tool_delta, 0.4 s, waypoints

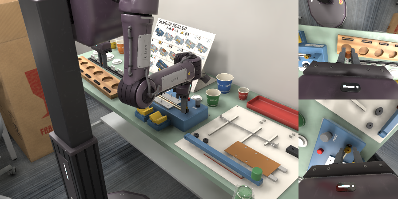R 107 699 1067, 0 100 -1, -25 -1 -97, 29. L -257 614 1350, 0 100 -1, -64 0 77, 17. Base. Camera 779, -3 52 85, 100 6 0

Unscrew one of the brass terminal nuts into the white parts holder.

R501497500500500580500 L500500500500500500483 B500500500
